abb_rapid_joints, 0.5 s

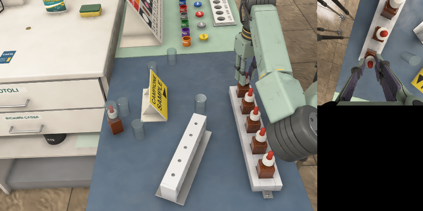R joints -55 99 53 140 55 105 157, 464 -71 104, 0 0 -100, 94 35 0, 25. Torso joints 621. Base. Camera 697 639 715, 5 -70 -71, -100 1 -8
MoveAbsJ [-55.1,99.2,53.3,139.9,55.2,105.0,157.0], vmax, fine, tool0;
g_MoveTo 25.4;
Set_torso [620.6];
Set_base [0.0,0.0,0.0];

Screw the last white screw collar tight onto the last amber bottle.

MoveAbsJ [-55.0,99.1,53.4,140.0,55.3,105.0,157.2], vmax, fine, tool0;
g_MoveTo 38.5;
